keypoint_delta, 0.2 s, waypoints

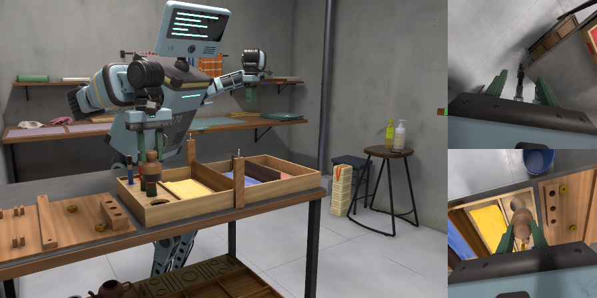R -193 205 861, 0 100 1, -86 1 -51, 33. L 130 120 1617, 0 100 0, -41 0 -91, 60. Base. Camera 377, 0 21 98, 100 1 0

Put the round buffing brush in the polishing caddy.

R517524494495501494503499499 L500500500 B499500500
